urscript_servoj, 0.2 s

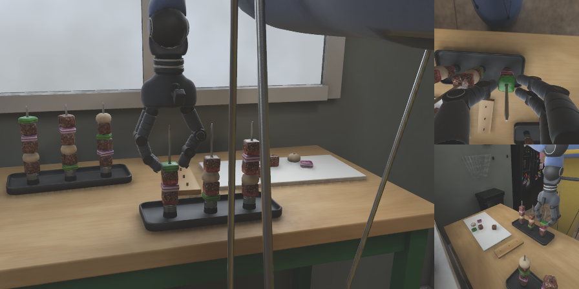R joints 85 11 -116 99 -64 -10 93, 638 72 133, 0 0 -100, 10 99 0, 37, tips 0 -30 177, 15 29 178, -15 29 178. Torso joints 944. Camera -246 346 414, 89 -38 -26, -39 -92 2
servoj([1.4767, 0.1924, -2.0199, 1.7360, -1.1257, -0.1708, 1.6312])
rq_move(193)
set_thumb([0.000, -0.030, 0.177])
set_index([0.015, 0.029, 0.178])
set_middle([-0.015, 0.029, 0.178])
set_torso([0.944])

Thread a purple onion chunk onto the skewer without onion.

servoj([1.4772, 0.1931, -2.0197, 1.7368, -1.1254, -0.1713, 1.6313])
rq_move(185)
set_thumb([0.000, -0.032, 0.177])
set_index([0.015, 0.032, 0.178])
set_middle([-0.015, 0.032, 0.178])
